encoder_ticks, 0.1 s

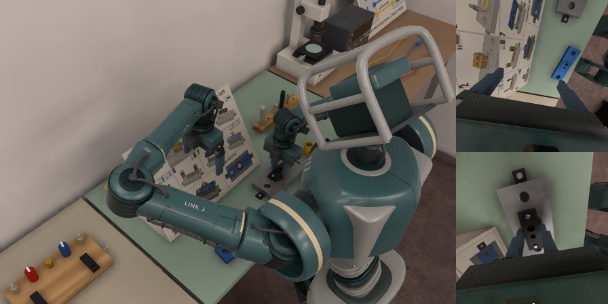R joints 62 42 -77 126 -110 96 -15, 337 -132 49, -1 0 -100, -100 -9 1, 32. L joints 112 38 -97 110 -72 90 -15, 405 129 231, 1 0 -100, -100 -8 -1, 110. Torso joints 422. Base. Camera -219 629 1066, 51 -49 -71, -68 -73 1
2756,2530,1175,3476,801,3146,1872,32,3324,2485,941,3303,1232,3074,1883,110,422,0,0,2048

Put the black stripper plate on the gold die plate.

2754,2530,1173,3476,797,3144,1872,45,3324,2485,942,3303,1232,3074,1883,110,422,0,0,2048
